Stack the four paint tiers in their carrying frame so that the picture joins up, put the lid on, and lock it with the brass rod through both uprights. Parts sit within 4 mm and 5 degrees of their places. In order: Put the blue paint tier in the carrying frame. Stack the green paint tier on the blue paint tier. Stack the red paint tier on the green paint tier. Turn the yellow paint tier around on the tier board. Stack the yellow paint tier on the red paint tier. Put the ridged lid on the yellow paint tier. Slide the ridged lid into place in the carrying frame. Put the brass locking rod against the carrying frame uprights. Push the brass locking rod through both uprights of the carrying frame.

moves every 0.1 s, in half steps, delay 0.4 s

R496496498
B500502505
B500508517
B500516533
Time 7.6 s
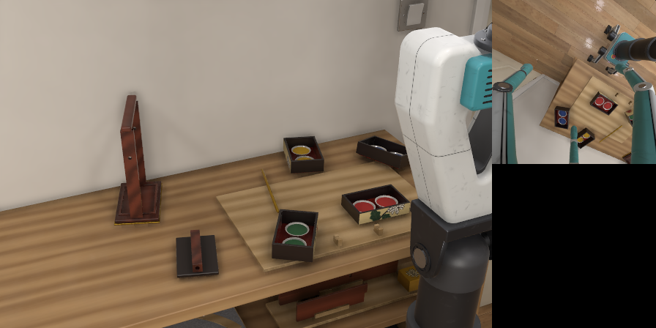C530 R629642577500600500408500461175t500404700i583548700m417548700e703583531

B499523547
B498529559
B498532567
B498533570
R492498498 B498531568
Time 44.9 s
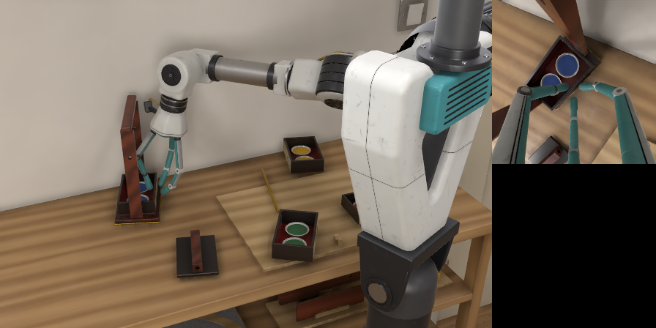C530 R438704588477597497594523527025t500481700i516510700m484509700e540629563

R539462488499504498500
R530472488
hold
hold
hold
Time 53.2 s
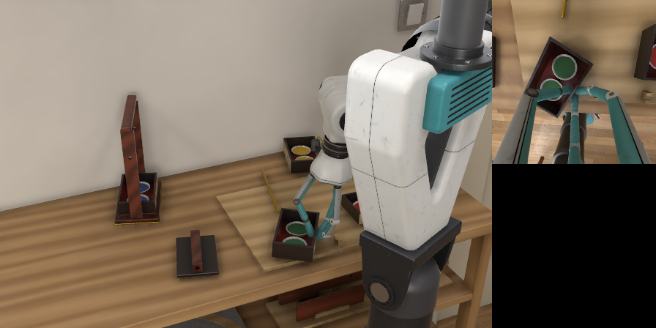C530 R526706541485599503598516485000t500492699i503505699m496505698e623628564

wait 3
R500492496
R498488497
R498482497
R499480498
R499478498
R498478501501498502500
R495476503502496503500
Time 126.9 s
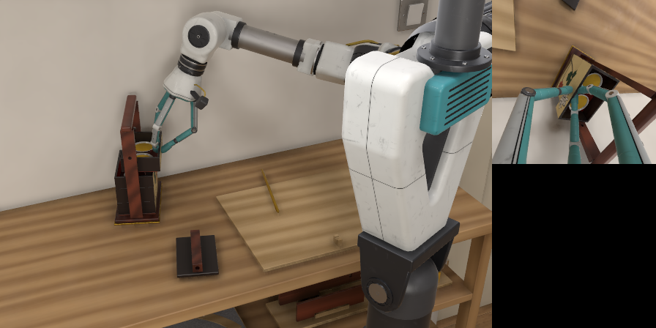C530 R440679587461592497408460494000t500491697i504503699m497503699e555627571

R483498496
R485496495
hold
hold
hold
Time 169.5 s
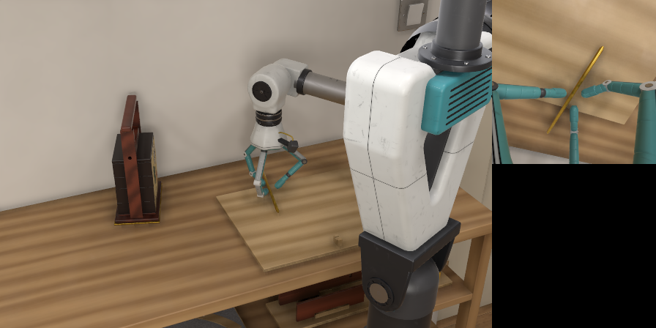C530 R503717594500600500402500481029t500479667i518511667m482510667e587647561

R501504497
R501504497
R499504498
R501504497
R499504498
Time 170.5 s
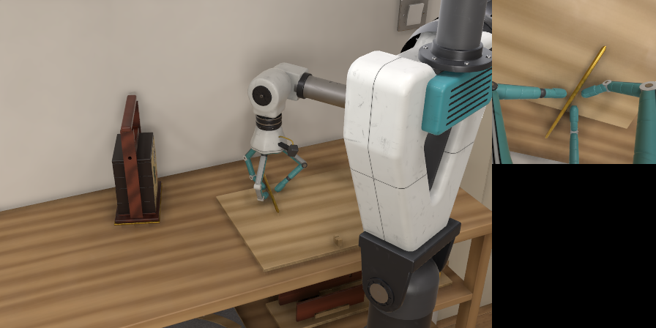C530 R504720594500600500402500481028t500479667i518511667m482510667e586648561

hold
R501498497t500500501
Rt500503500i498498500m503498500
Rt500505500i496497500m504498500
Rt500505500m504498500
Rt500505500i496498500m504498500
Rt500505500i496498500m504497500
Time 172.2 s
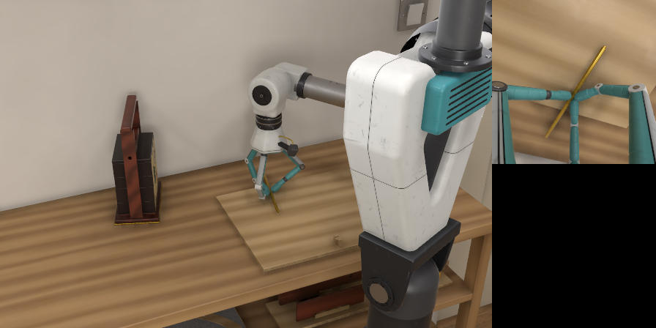C530 R503719594500600500402500481005t500488667i506504667m494504668e587648561

Ri495497497m505497497
hold
hold
hold
hold
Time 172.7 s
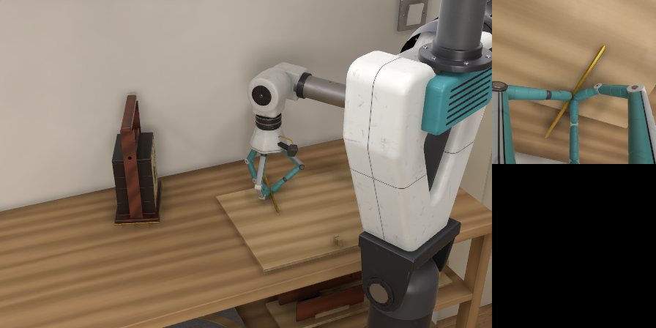C530 R503719594500600500402500481003t500489667i506503668m495503668e586648561

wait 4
R501494497
R501492497
R501486497
R501478497
R500472496
R500472496
R500478496
R501486497499500498500
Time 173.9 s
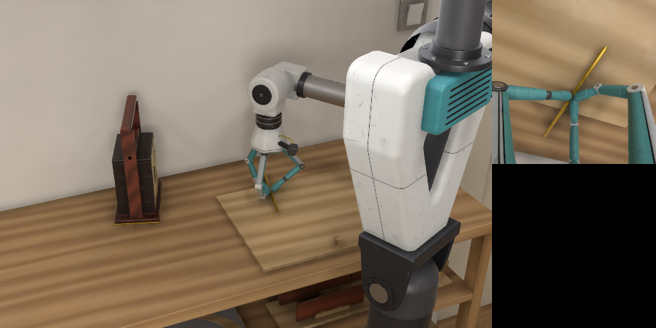C530 R503719594500600500402500481003t500489667i505504668m495503668e587648561

hold
hold
hold
R496482493
R491468489
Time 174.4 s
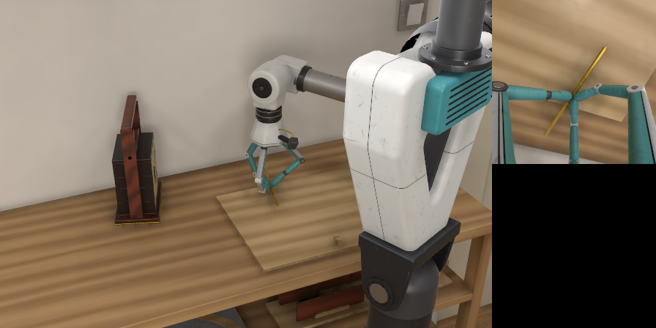C530 R503715594500600500402500481003t500489667i505504668m495503668e587647562

R482458483
R477456479
R474454474
R472454473
R472454473
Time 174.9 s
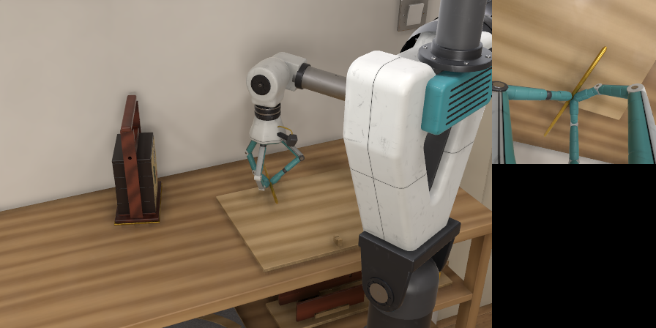C530 R503712594501600499402501481003t500489667i505504668m495503668e586646562

R469456469
R464462457
R457468442500502500500
R451472432
R449474428
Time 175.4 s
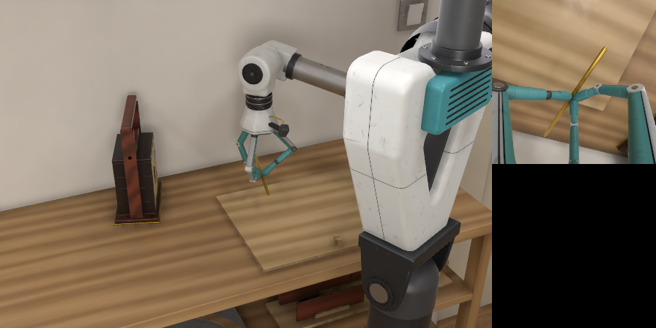C530 R498704589501600499402501481003t500489667i505504668m495503668e582645564

R450474427500502500500
R451474429
R453472431500502500500e457496496
R451472429500502500500e455490500
R451474429500504500500
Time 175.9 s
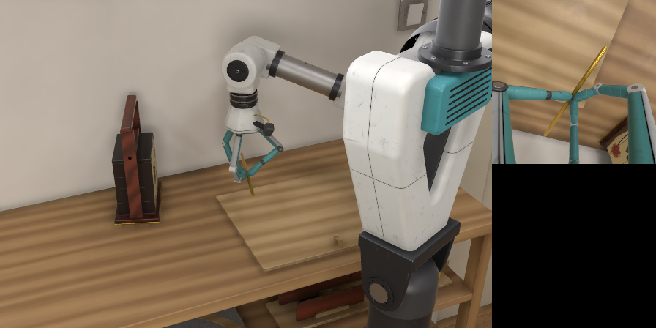C530 R489698578501600500402501482003t500489667i505504668m495503668e575646563

R450476427
R449476428
R449476428501502502500
R449476428
R451476429502502499500
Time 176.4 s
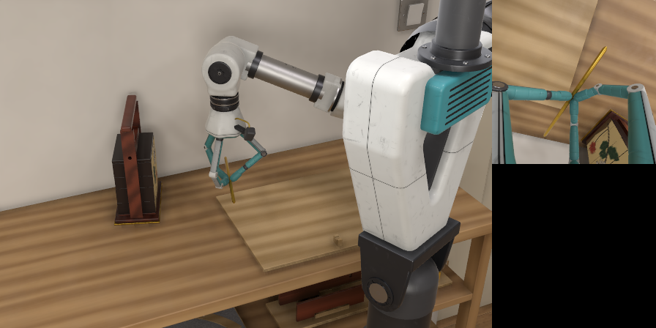C530 R479694564501600500401501484003t500489667i505504668m495503668e565646561

R451474429502502499500
R449474433500502500500
R442476444
R435478456e436494472
R431480465500502500500
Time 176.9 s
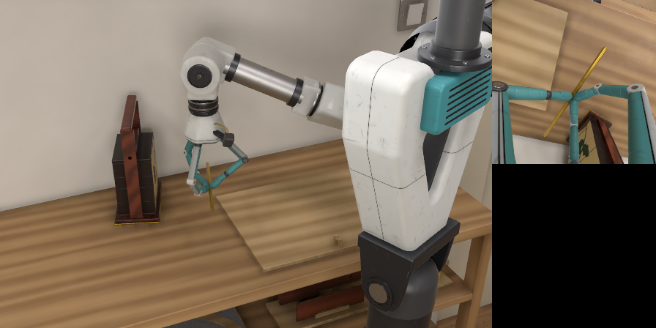C530 R469689551501600500401501486003t500489667i505504668m495503668e554646557

R426478468
R427476470501502502500
R426474468503504501500e430476466
R428476467
R427478470
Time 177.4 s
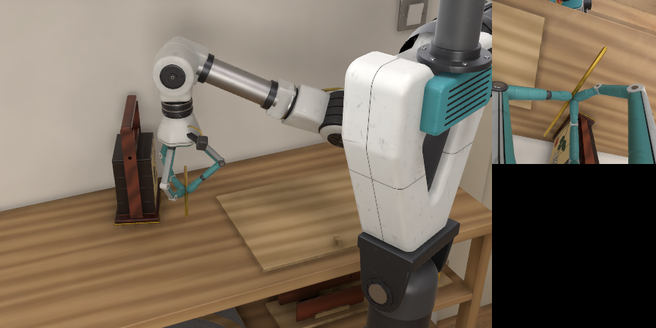C530 R457685541501600500401501487003t500489667i505504668m495503668e541645552

R431486476
R437492482
R442496489e455462488
R446496493
R458496500
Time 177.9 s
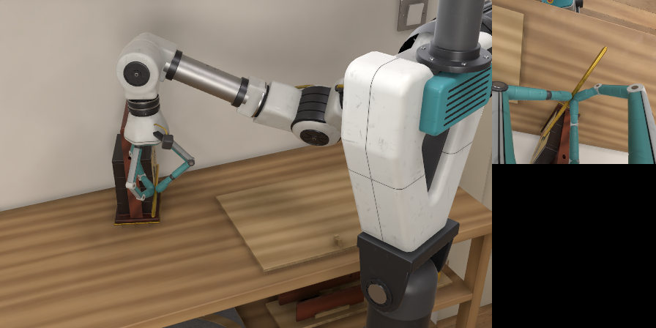C530 R442681536501600501401501489003t500489667i505504668m495503668e527640545

R469496503e478468502
R478498506
R484496508e490472511
R489498505
hold
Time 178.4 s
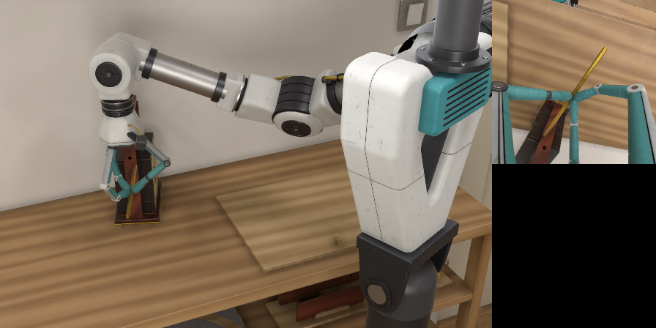C530 R432681534501600501401501489003t500489667i505504668m495503668e517633542

hold
hold
hold
R500496500
R499496503
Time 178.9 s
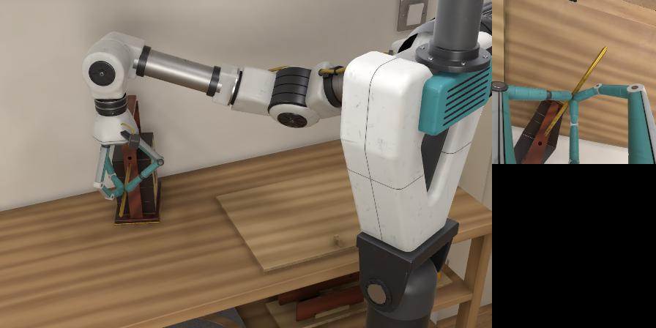C530 R429681536501600501401501488003t500489667i505504668m495503668e515629543

R500494507
R498494508
R499494510
R500496507
R500496507
R499496506
R500496507
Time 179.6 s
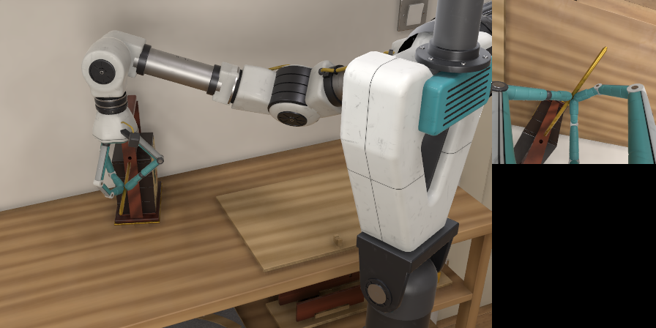C530 R429680537500600501401501489003t500489667i505504668m495503668e515628543

R501496506
R500498504
R501498502
hold
hold
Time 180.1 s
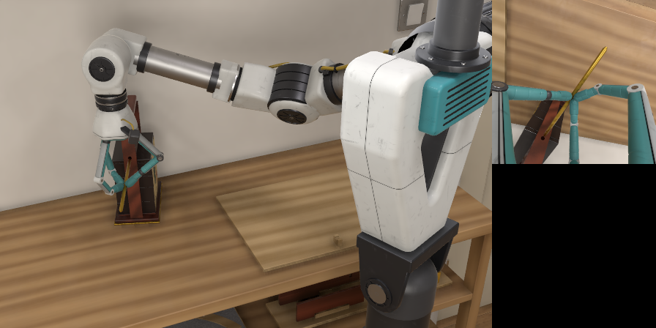C530 R428680539501600501401501488003t500489667i505504668m495503668e515627544

hold
R501496497
R500496500
R499496503
R499496506
R499496506
R499496506
R499498506
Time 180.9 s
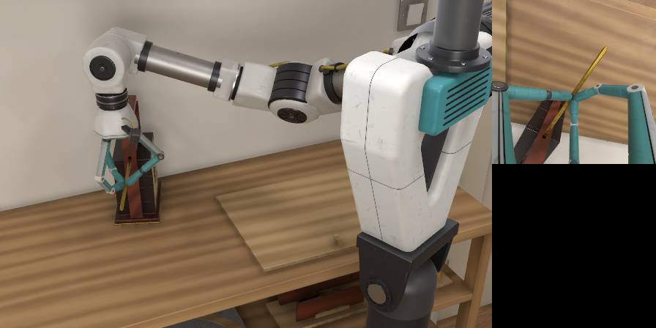C530 R428680540500600501401501489003t500489667i505504668m495503668e516627544

R500498507
R500498507
R499496506
R499496506
R499496506
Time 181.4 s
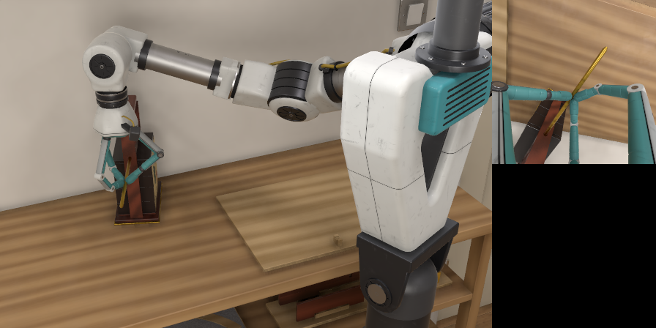C530 R428680542501600501401501489003t500489667i505504668m495503668e515626545

R500498504
R501498506
R501498506
R499496506
R499496506
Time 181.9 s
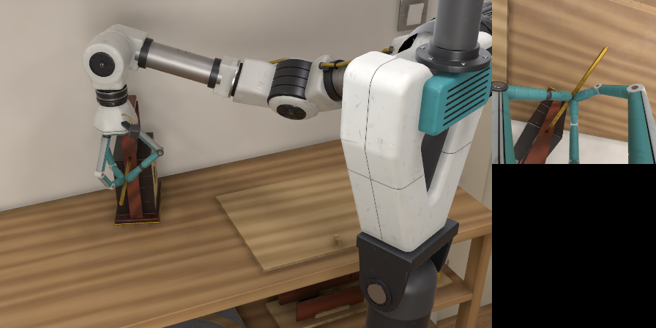C530 R428680544500600501401501488002t500489667i505504668m495503668e515625545

R499496506
R500498504
R501498506
R500498507
R500498507
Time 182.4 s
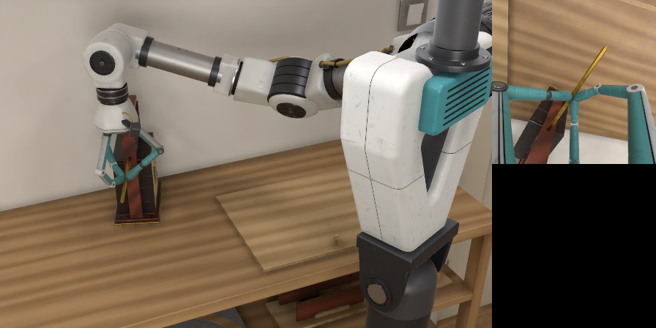C530 R428680546501600501401501489002t500489667i505504667m495503668e515625546

hold
hold
hold
hold
R500498500
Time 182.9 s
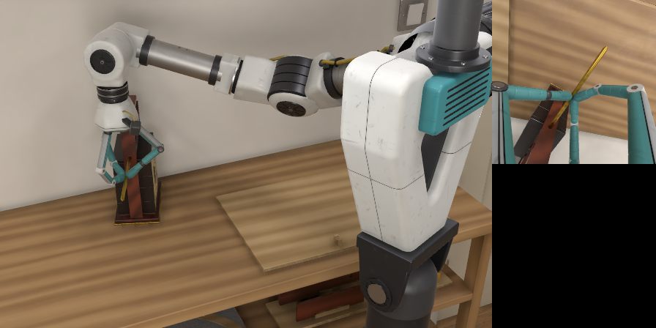C530 R428680547501600501401501488002t500489667i505504668m495503668e515624546

R500498504
R501498509
R499496510
R498496513
R497496511
R500498512
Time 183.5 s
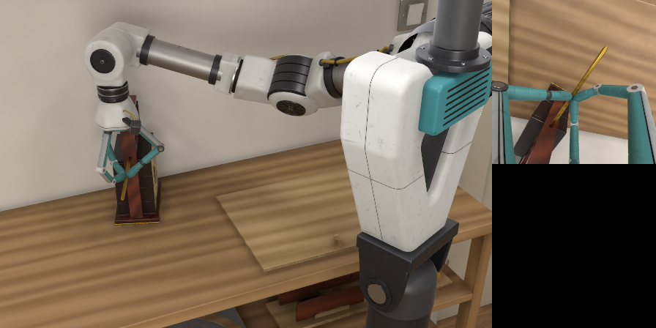C530 R428680549501600501401501489002t500489667i505504668m495503668e516624546

R502498511
R502498511
R502498511
R500498512
R500496512
